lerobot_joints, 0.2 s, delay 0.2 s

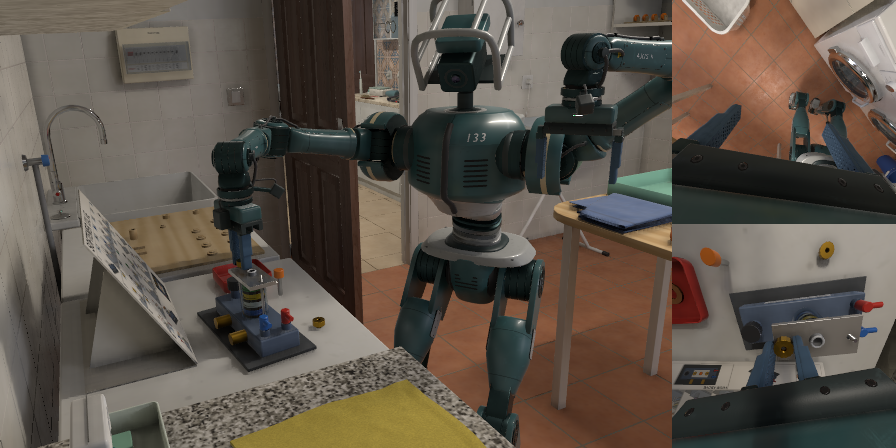R joints 103 32 -101 61 -79 92 -131, 591 -253 995, 0 -1 -100, 35 94 0, 25. L joints -1 126 29 114 134 -96 36, 319 312 1157, 0 0 -100, 0 -100 0, 110. Torso joints 354. Base. Camera 1408 499 1411, -80 -52 -30, -53 85 -5
{"right_j1.pos": 103.2, "right_j2.pos": 31.8, "right_j3.pos": -100.9, "right_j4.pos": 60.9, "right_j5.pos": -78.7, "right_j6.pos": 92.2, "right_j7.pos": -131.2, "right_grip.pos": 22, "left_j1.pos": -0.8, "left_j2.pos": 125.7, "left_j3.pos": 28.6, "left_j4.pos": 113.7, "left_j5.pos": 133.7, "left_j6.pos": -96.3, "left_j7.pos": 36.0, "left_grip.pos": 100, "t1.pos": 354.4, "forward.pos": 0.0, "left.pos": 0.0, "turn_left.pos": 0.0}

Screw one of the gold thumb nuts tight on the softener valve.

{"right_j1.pos": 105.1, "right_j2.pos": 31.5, "right_j3.pos": -104.8, "right_j4.pos": 61.0, "right_j5.pos": -75.6, "right_j6.pos": 90.2, "right_j7.pos": -77.7, "right_grip.pos": 15, "left_j1.pos": -0.8, "left_j2.pos": 125.8, "left_j3.pos": 28.7, "left_j4.pos": 113.5, "left_j5.pos": 133.7, "left_j6.pos": -96.5, "left_j7.pos": 35.9, "left_grip.pos": 100, "t1.pos": 353.6, "forward.pos": -0.1, "left.pos": 0.0, "turn_left.pos": 0.0}
